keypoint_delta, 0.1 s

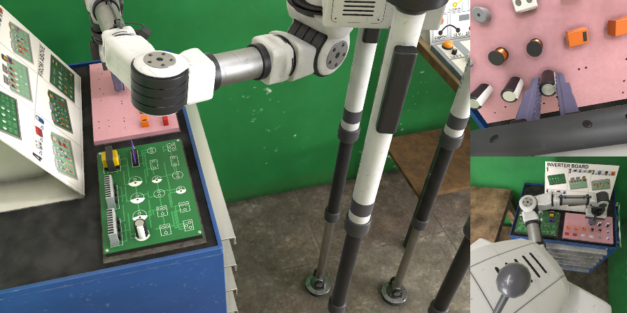R -299 732 1020, -1 100 0, 23 0 -97, 21. Base. Camera 1732, -1 70 72, 100 2 0

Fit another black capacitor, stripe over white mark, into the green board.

R500486500505501481496501521 B500500500
